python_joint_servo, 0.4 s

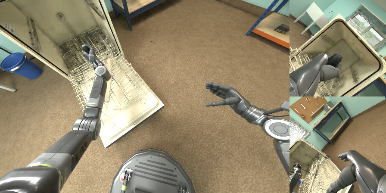R joints 24 44 -4 113 92 -36 37, 561 -191 375, 11 97 -24, 98 -14 -15, 96, tips 15 -12 123, 21 106 124, 4 106 125, -13 107 122, -28 104 102. L joints 59 18 -2 65 102 37 0, 800 488 407, 99 11 6, 11 -99 -8, 0, tips 37 -76 94, 20 -40 67, 6 -38 66, -11 -40 63, -28 -33 56. Torso joints 6. Camera 328 18 800, 39 17 -91, 18 -98 -11
right.servo_j([0.411, 0.764, -0.063, 1.969, 1.609, -0.622, 0.648])
right.gripper.move(0.096)
right.move_thumb(0.015, -0.012, 0.123)
right.move_index(0.021, 0.106, 0.124)
right.move_middle(0.004, 0.106, 0.125)
right.move_ring(-0.013, 0.107, 0.122)
right.move_little(-0.028, 0.104, 0.102)
left.servo_j([1.027, 0.322, -0.029, 1.129, 1.786, 0.642, 0.001])
left.gripper.move(0.000)
left.move_thumb(0.037, -0.076, 0.094)
left.move_index(0.020, -0.040, 0.067)
left.move_middle(0.006, -0.038, 0.066)
left.move_ring(-0.011, -0.040, 0.063)
left.move_little(-0.028, -0.033, 0.056)
torso.move(0.006)

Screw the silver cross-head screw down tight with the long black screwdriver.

right.servo_j([0.412, 0.764, -0.063, 1.969, 1.608, -0.622, 0.649])
left.servo_j([1.286, 0.182, -0.005, 0.729, 1.555, 1.114, 0.117])
left.move_thumb(0.033, -0.083, 0.087)
left.move_index(0.021, -0.041, 0.061)
left.move_middle(0.005, -0.042, 0.064)
left.move_ring(-0.008, -0.038, 0.056)
